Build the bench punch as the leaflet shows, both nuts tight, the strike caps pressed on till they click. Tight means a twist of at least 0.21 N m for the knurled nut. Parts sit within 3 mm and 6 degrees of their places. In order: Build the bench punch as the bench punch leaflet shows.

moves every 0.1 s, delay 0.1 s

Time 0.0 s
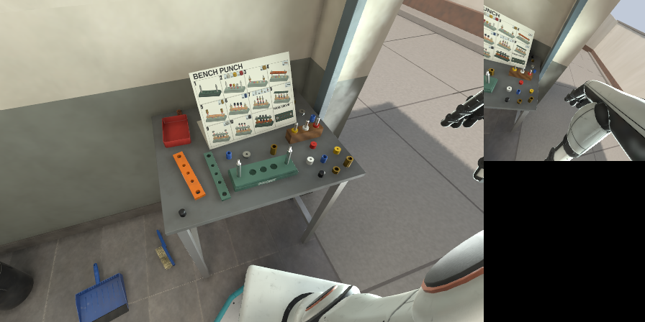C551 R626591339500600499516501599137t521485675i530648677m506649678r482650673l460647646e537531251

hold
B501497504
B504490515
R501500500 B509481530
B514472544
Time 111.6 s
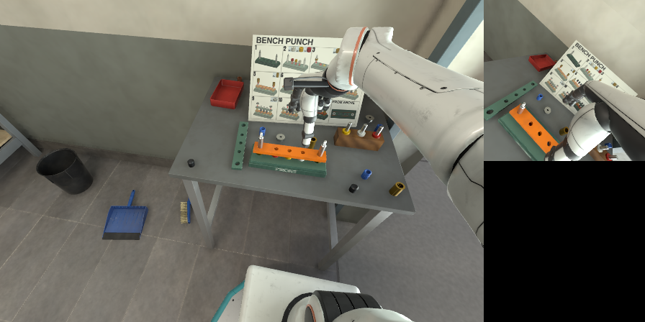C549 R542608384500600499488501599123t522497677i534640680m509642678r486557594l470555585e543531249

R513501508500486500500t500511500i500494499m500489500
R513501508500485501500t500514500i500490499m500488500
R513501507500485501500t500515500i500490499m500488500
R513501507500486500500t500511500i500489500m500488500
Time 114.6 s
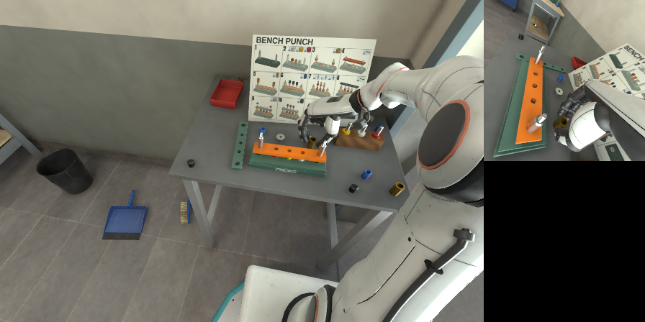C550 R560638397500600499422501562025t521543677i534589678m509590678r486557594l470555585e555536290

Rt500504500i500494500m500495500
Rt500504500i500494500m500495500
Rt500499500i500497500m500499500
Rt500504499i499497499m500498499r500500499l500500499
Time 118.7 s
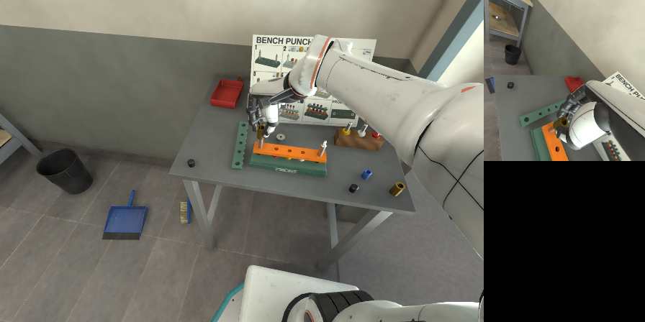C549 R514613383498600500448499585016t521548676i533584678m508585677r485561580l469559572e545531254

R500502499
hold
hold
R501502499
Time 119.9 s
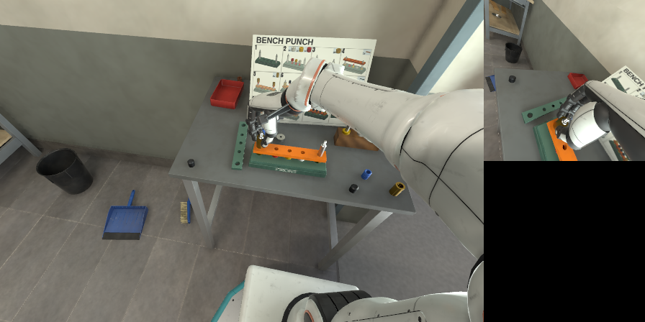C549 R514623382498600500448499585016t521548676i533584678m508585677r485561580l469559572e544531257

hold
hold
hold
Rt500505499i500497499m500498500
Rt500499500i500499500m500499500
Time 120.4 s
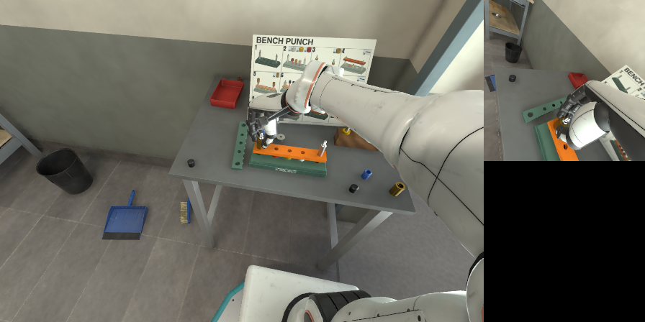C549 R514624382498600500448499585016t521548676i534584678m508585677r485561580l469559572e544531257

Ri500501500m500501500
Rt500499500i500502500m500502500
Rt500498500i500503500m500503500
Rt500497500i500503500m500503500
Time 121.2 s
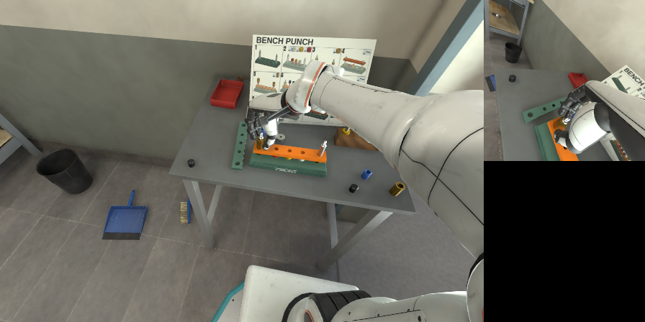C549 R514624382498600500448499585035t521539676i534595678m508595678r485559584l469557576e544531257

Rl501500505
Rr500500503l501500502
Rr500500503l500500503
Rr500500503
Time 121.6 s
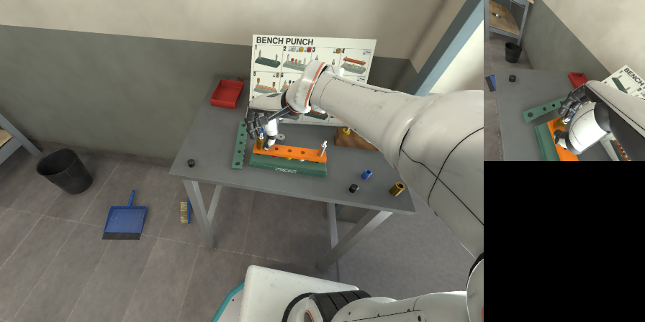C549 R514624382498600500448499585037t521538676i534596678m508596678r485558590l470556582e544531257

Rr500500503l500500502
Rr500499502
hold
R500493499
R500483499500501499500
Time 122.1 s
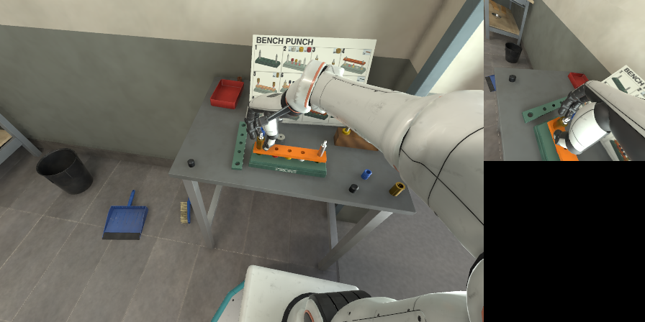C549 R514624382498600500448499586037t521538676i534596678m508596678r485557594l469556584e544531257

R502471499500502499500
R506461499499502499500
R517464495499503499500
R532479490499505499500
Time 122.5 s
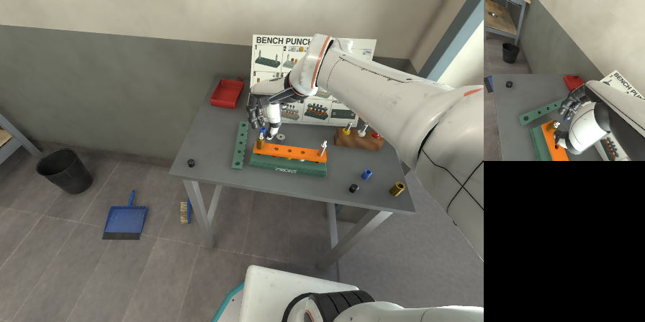C549 R517609381500600500451500587037t521538676i534596678m508596678r485557594l469556584e545531251

R542493486499505499500
R545500484499505500500
R546501484499505500500
R546502484499504499500
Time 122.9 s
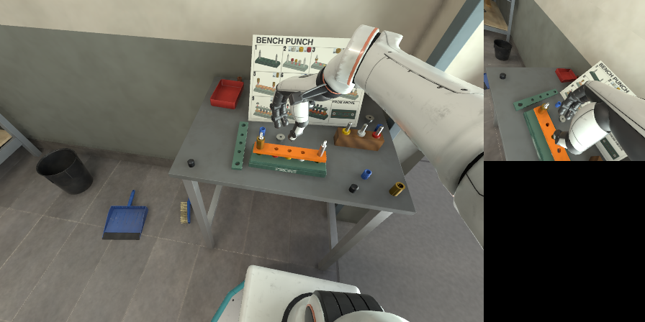C549 R536607375499600500458500591037t521538676i534596678m508596678r485557594l469556584e542532244

R547502484499504499500
R546502484499505499500
R547502484499505499500
R546502484499505499500
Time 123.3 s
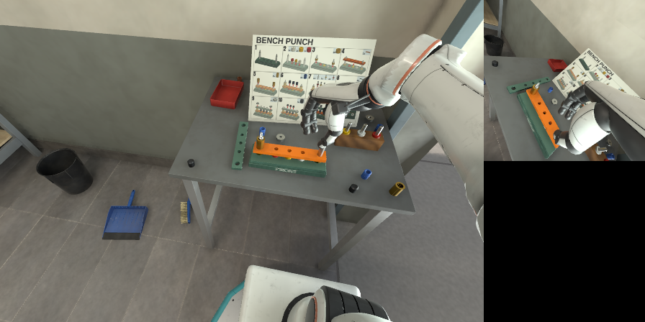C549 R556608369499600500465500594037t521538676i534596678m508596678r485557594l469556584e537533242

R547502485499505499500
R548502485499504498500
R547502484499504499500
R545502484499505499500
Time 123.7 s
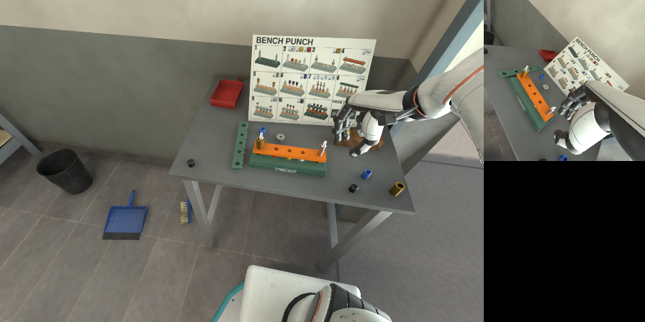C549 R573608363499600500470499595037t521538676i534596678m508596678r485557594l469556584e534533244

R546503484498505499500
R547502484498505499500
R545505484499504499500
R543511485499504499500
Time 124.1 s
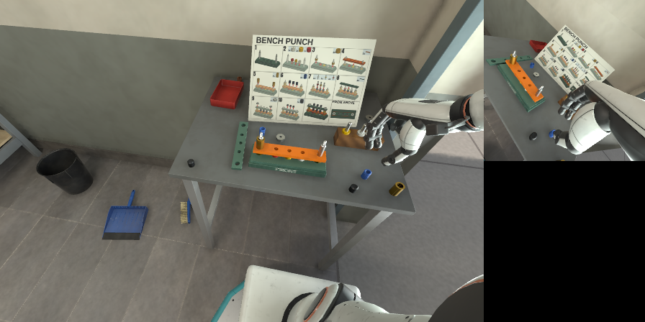C549 R593609357499600500477500597037t521538676i534596678m508596678r485557594l469556584e533532250

R541519487
R537527488
R530534490
R524540492
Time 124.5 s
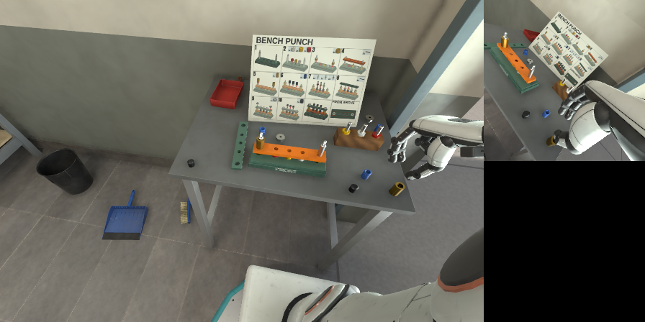C549 R610618352499600499480500598037t521538676i534596678m508596678r485557594l469556584e539531258

R516540494
R508535496
R502527499
R499519500
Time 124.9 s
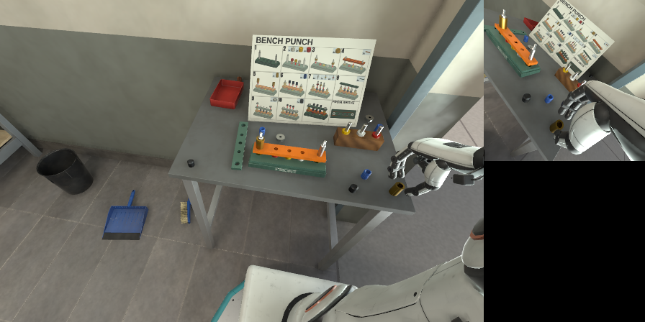C549 R615634350499600499480501598037t521538676i534596678m508596678r485557594l469556584e548531264

R499510499
R499504499
hold
hold
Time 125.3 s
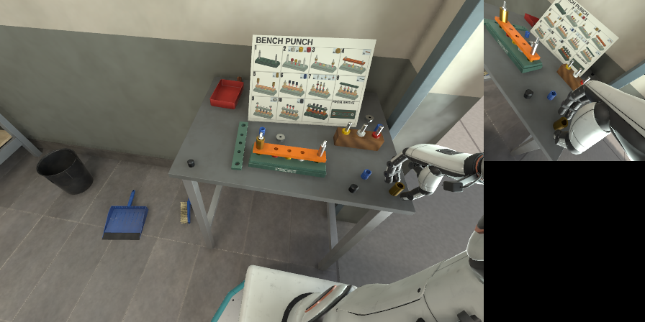C549 R615638350499600499480501598037t521538676i534596678m508596678r485557594l469556584e549531265

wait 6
R501499500t500504501i500494500m501495500
hold
R501500500t500504500i500494500m500495500
Rt500505500i500494500m500495500
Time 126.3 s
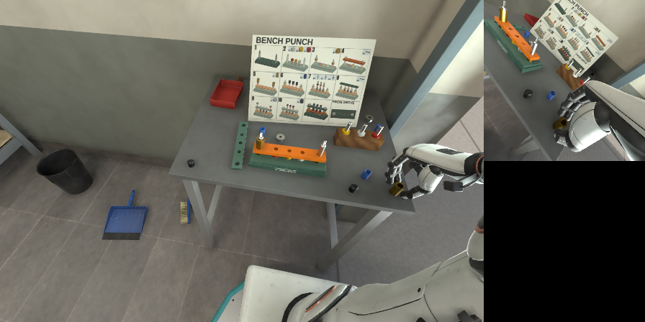C549 R616638350500600499480501598029t521541677i534591678m509591678r485557594l469556584e549531265

Rt500505500i500494500m500495500
Rt500505500i500494500m500495500
Rt500502500i500494500m500495500
Rt500500499i499499499m500495500
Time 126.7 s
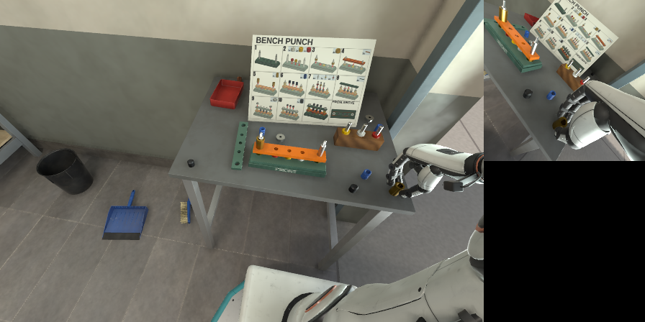C549 R616638350500600499480501598019t521545677i534585679m509586678r485557594l469556584e550531266

Rm500495500
Rt500508498i499496499m500499499
Rt501512498i499493499m500499499r500500496l501500496
Rt501513497m500499498l501501496
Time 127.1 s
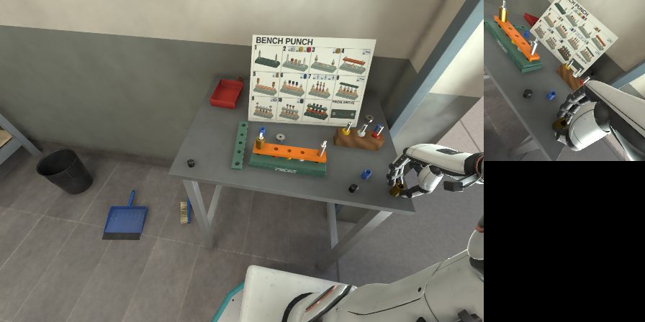C549 R616638350500600499480501598018t521545677i534584678m509583678r485557594l469556584e550531266

Rm499497498r500500496
Ri499493498r500500496l501501496
R500498500t501510498r500501496
R500488499r500501496l500501497
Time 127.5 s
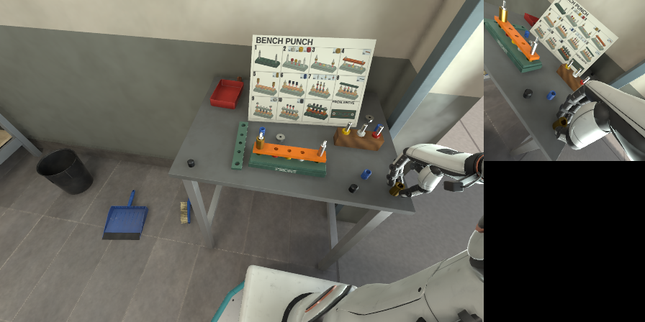C549 R616638350500600499480501598016t521547676i534584679m508584677r486557588l470557579e549531266

R500475499t501509498r500501496l500501497
R498461501t501510497m500496498r500501496l500501497
R494454503t501511497i498493497r500501496l500501497
R486453506500500500500t501512496i498492497m500495498r500501497l500501497
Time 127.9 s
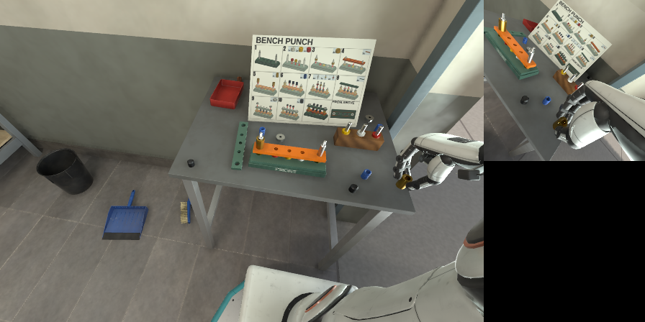C549 R615626350500600499480501598016t521547677i534583679m508583677r486558583l470558575e546531263

R478456509t501513496r500502497
R473459512
R470464514500500500500r499502499
R465477517t501512497r499502499
